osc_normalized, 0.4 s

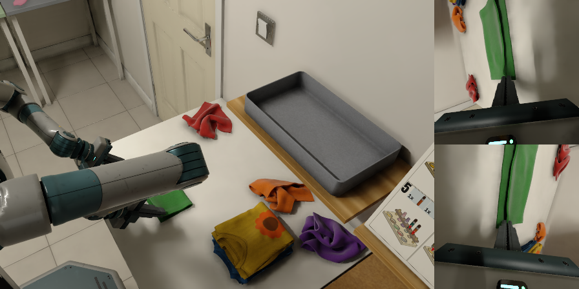R 466 -84 32, 71 -1 -71, 71 0 71, 3. L 462 155 30, 70 -21 -69, -70 0 -71, 2. Base. Camera 241 -784 1115, 37 58 -73, 84 -54 0

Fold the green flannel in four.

[-0.033, -0.023, -0.011, 0.026, 0.095, 0.019, 1.00, -0.021, 0.003, -0.001, 0.003, 0.100, 0.001, 0.99, 0.000, 0.000, 0.000]
